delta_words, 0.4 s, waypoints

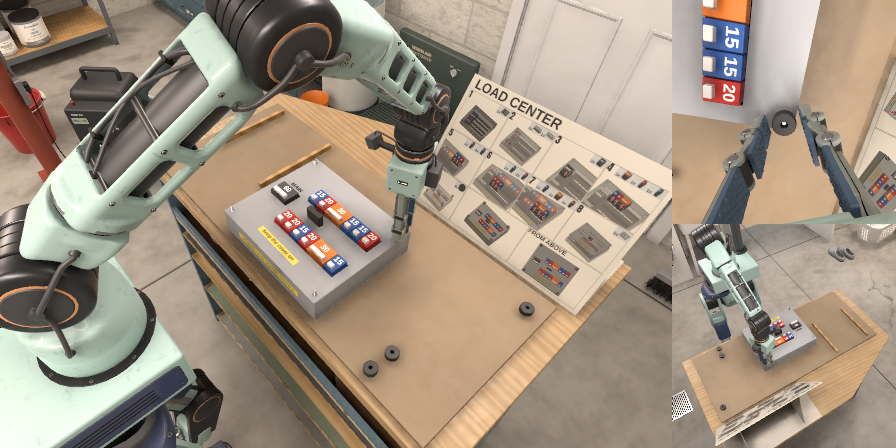R 125 680 593, 0 100 0, 41 0 91, 36. Base. Camera 774, -1 75 66, 100 1 0

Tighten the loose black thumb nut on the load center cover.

R right 0 ccw 48
